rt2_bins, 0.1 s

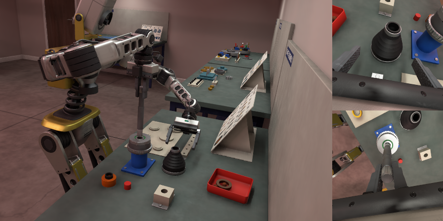R 348 -106 318, -1 -2 -100, 98 -17 0, 20. L 488 14 84, 0 -82 -57, -100 0 0, 110. Base. Camera 745 -1009 632, -29 89 -35, 94 33 7

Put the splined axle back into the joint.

0 129 128 126 128 128 128 255 128 128 128 128 128 128 0 128 128 128
